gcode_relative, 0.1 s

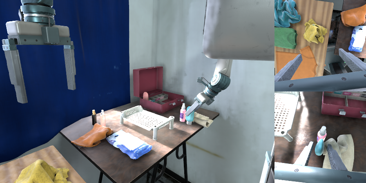R 245 -505 75, 54 -18 -82, -31 -95 0, 49. L 483 199 343, 0 0 -100, 0 -100 0, 128. Base. Camera 70 454 461, 47 -84 -27, -87 -49 1

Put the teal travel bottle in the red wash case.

T1 G91 G1 X0.0 Y0.0 Z0.0 A0.0 B0.0 C0.0 S44.0
